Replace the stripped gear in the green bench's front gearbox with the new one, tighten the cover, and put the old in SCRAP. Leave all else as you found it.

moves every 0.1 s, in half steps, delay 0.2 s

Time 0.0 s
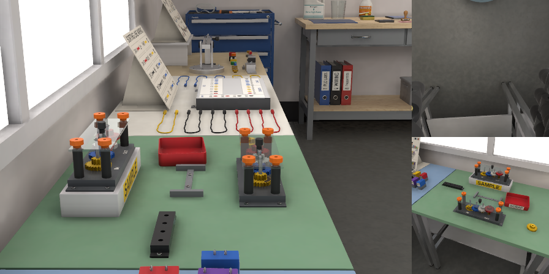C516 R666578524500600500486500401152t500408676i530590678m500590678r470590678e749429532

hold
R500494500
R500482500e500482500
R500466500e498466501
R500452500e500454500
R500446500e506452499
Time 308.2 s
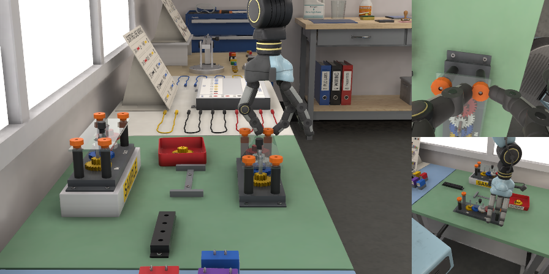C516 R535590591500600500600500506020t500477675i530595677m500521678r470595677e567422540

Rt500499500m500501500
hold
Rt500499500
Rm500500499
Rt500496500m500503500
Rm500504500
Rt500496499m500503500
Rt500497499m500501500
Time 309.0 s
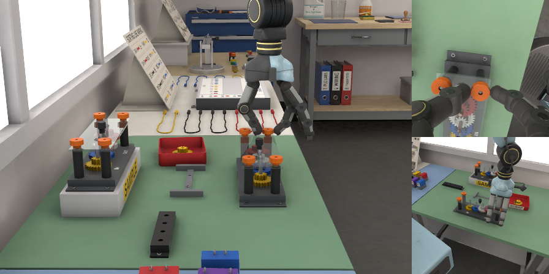C516 R535590591500600500600500505028t500474676i530595677m500525678r470595677e568422540

hold
Rt500497500
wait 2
R500482500t500498501
R500464500
R502444499t500500501i500507497r500507497
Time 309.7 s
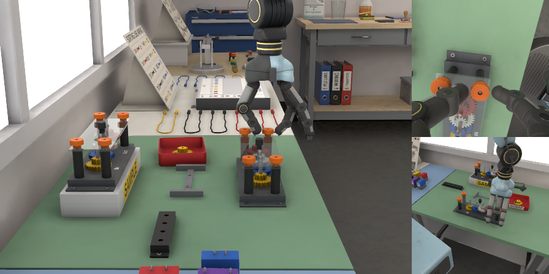C516 R535590591500600500600500505032t500471674i530595677m500527678r470595677e568422540

R504430500i500517491r500517491
R512416500i500521487r500523486
R525410500i500518487r500519487
R541416500500500500500i500514489m500501500
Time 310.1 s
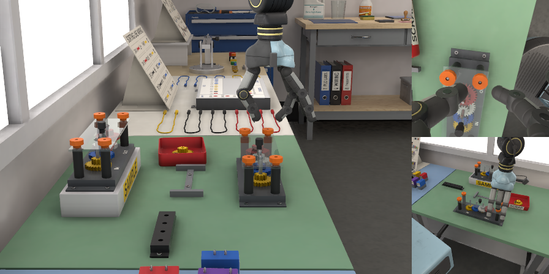C516 R535581591500600500600500505033t500470675i530599675m500527678r470598675e575416536

R555426499r500508493
R565448498i500505496
R565468498i500503498
R555486499r500502498
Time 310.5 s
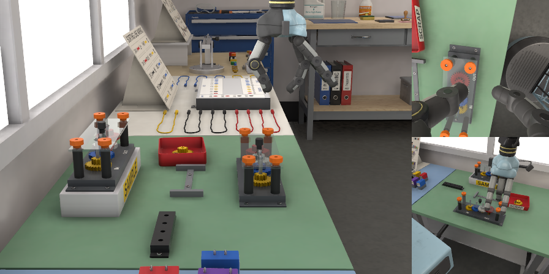C516 R543562591499600500600501505033t500470676i530622659m500527678r470621661e592405533

R539494501
R521498500
Ri500502498
R500500500
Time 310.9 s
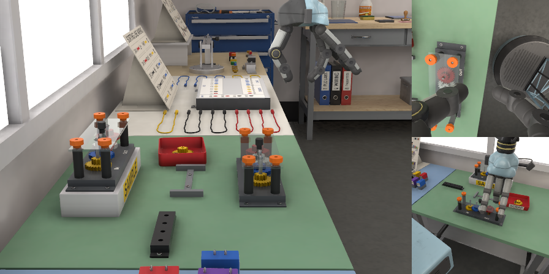C516 R555557591499600500600501505034t500470676i530623658m500527678r470624657e604400535

hold
hold
hold
hold
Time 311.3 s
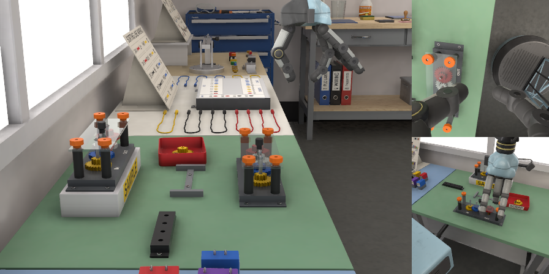C516 R555557591500600500600500505034t500470676i530623659m500527678r470624657e604399535

hold
hold
hold
hold
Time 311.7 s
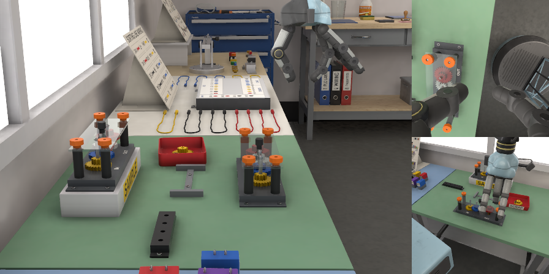C516 R555557591500600500600500505034t500470676i530623659m500527678r470624657e604399535

hold
hold
hold
hold
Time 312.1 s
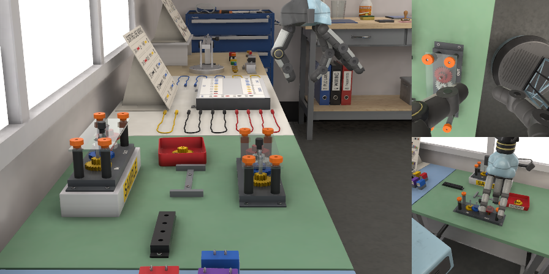C516 R555557591500600500600500505034t500470676i530623659m500527678r470624657e604399535

done
